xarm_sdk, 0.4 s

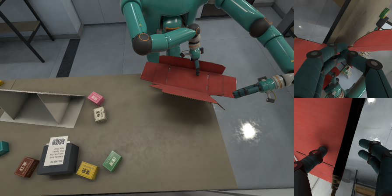R 387 101 804, 38 18 -91, -92 21 -34, 59, tips 0 -39 146, 12 37 147, -12 38 147. L 630 205 872, -9 -86 -51, 44 -49 75, 0, tips 0 3 143, 12 0 145, -12 0 145. Base. Camera 938 -271 1491, -51 5 -86, 16 99 -4
right.set_servo_cartesian([386.9, 101.2, 804.1, -159.6, 14.4, -97.8])
right.set_gripper_position(400)
right.move_thumb(0.0, -38.9, 145.6)
right.move_index(11.5, 37.4, 147.0)
right.move_middle(-11.5, 37.8, 146.6)
left.set_servo_cartesian([629.8, 204.5, 872.2, 124.1, 24.5, 10.0])
left.set_gripper_position(0)
left.move_thumb(0.0, 2.7, 142.8)
left.move_index(11.5, -0.4, 144.9)
left.move_middle(-11.5, 0.2, 144.6)
base.move(0.0, 0.0, 0.0)

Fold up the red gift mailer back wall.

right.set_servo_cartesian([388.1, 108.3, 826.3, -166.3, 15.1, -105.0])
right.set_gripper_position(403)
right.move_thumb(0.0, -38.4, 146.4)
right.move_index(11.5, 37.2, 147.1)
right.move_middle(-11.5, 38.8, 146.5)
left.set_servo_cartesian([642.7, 214.0, 868.1, 122.7, 36.2, 20.2])
left.set_gripper_position(130)
left.move_thumb(0.0, 18.2, 145.3)
left.move_index(11.5, -16.0, 146.5)
left.move_middle(-11.5, -17.6, 146.3)
base.move(0.0, -0.1, 0.0)
